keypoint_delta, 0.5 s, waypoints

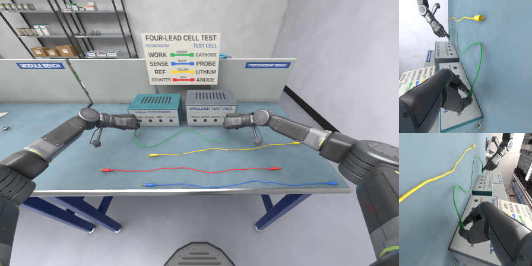R 156 474 562, -2 71 71, -100 0 -3, 0, tips 17 37 124, 16 58 126, 7 45 62, -10 43 55, -22 42 50. L -344 473 557, 0 71 70, -100 1 0, 1, tips 16 -34 124, 16 -55 125, 6 -45 62, -10 -44 56, -22 -42 51. Base. Head 0 40. Camera 523, 0 68 73, 100 0 0

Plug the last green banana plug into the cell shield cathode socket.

R506498515492500500484500497t500519492i503480492m500500500r500500500l501499501 L498498515513500501504500500t501481493i504519492m500500500r500500500l500500500 B500500500
